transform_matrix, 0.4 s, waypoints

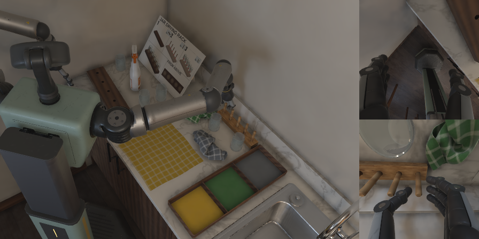R 610 -610 998, 23 -15 -96, 57 82 1, 30, tips 0 -24 145, 23 23 147, 0 23 147, -23 23 147. L 432 220 1095, 0 0 -100, 0 -100 0, 126, tips 0 76 145, 23 -74 147, 0 -74 147, -23 -74 147. Base. Camera -668 -554 2320, 64 9 -76, 22 -97 8
right matrix: -0.788 0.570 0.232 0.610 0.548 0.822 -0.155 -0.610 -0.279 0.005 -0.960 0.998; gripper: 0.030; thumb: 0.000 -0.024 0.145; index: 0.023 0.023 0.147; middle: 0.000 0.023 0.147; ring: -0.023 0.023 0.147
left matrix: 1.000 0.001 -0.002 0.432 0.001 -1.000 0.000 0.220 -0.002 0.000 -1.000 1.095; gripper: 0.126; thumb: 0.000 0.076 0.145; index: 0.023 -0.074 0.147; middle: 0.000 -0.074 0.147; ring: -0.023 -0.074 0.147
base: 0.000 0.000 0.000

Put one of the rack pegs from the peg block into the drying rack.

right matrix: -0.788 0.569 0.233 0.610 0.548 0.822 -0.155 -0.610 -0.279 0.006 -0.960 0.992; gripper: 0.031; thumb: 0.000 -0.025 0.145; index: 0.023 0.024 0.147; middle: 0.000 0.024 0.147; ring: -0.023 0.024 0.147
left matrix: 1.000 0.001 -0.002 0.432 0.001 -1.000 -0.001 0.220 -0.002 0.001 -1.000 1.095
